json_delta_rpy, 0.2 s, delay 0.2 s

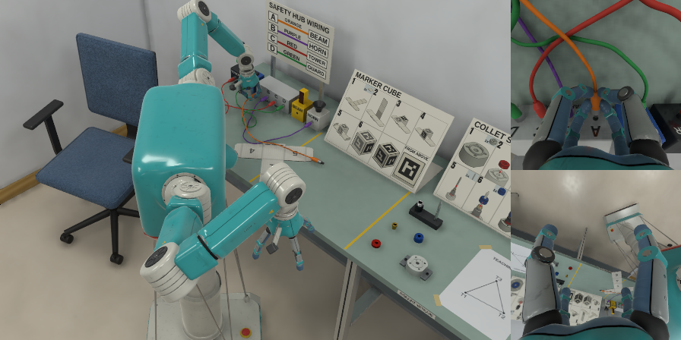R 264 -439 414, 5 13 -99, -42 90 10, 126, tips 0 -73 123, 72 0 123, 0 72 123, -72 0 123. L 228 673 40, 12 10 -99, -99 7 -11, 14, tips 0 12 122, 13 0 122, 0 -16 123, -15 0 122. Base. Camera 164 -1262 1403, 3 73 -68, 100 -4 0

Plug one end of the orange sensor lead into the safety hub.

{"left": {"position": {"x": 5.4, "y": 4.9, "z": -0.1}, "grip": 0.00}}
